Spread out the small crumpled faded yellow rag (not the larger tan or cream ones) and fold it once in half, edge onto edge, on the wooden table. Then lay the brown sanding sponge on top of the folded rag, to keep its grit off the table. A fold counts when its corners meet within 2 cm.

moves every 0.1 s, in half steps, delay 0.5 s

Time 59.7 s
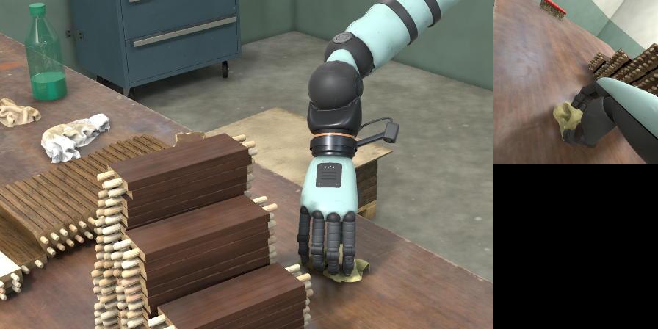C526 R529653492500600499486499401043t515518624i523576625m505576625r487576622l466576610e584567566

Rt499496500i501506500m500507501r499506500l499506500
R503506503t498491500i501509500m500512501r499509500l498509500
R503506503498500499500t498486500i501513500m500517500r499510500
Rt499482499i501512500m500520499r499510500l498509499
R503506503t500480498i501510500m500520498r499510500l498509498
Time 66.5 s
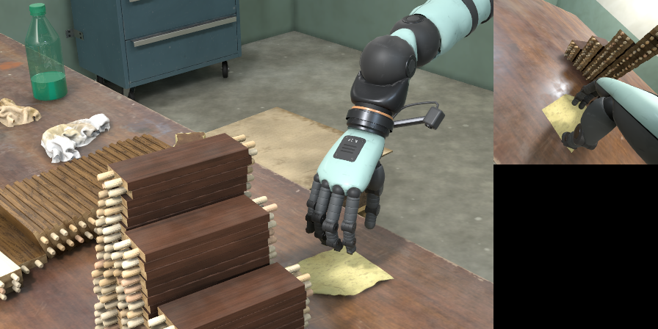C526 R535644494503600501439503421053t515513624i524581625m505582625r486583622l464586609e604572574

R504526501502510501500
R503526503i500501500
R508516518500498500500
R516504531500496500500
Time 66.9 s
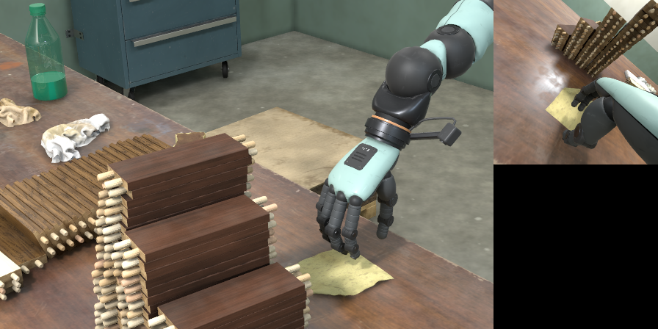C526 R538648495505600502421505439044t515518624i523577625m505578625r486578622l465579609e606573574

R525504543502494501500
R526504545500494500500
R526504547501494498500
R526504547501494498500
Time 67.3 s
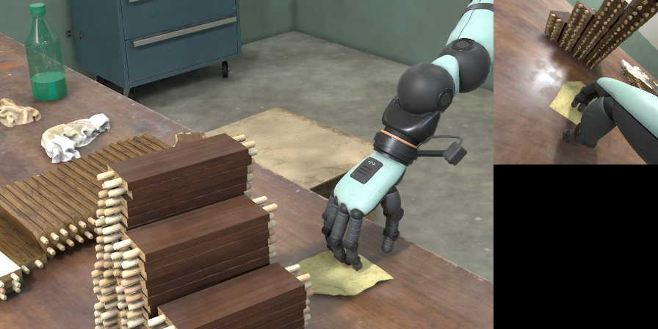C526 R539654496505600503415506447045t515517624i523577625m505577625r486578622l465578609e605572572

R526504545501494498500
R527504544500496500500m500500501
R527506537495498509500
R530510530490498516500i500499501
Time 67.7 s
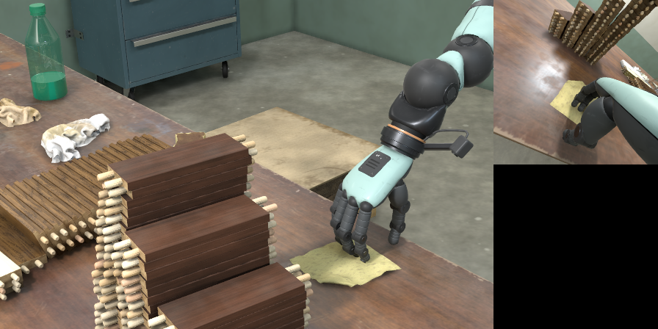C526 R543654503504600502417504444046t515517624i523578625m505577625r486578622l465578609e611573580

R533512527486498521500
R530512523484500522500
R521508518481500523500i500500499
R509504510480500525500m500499500
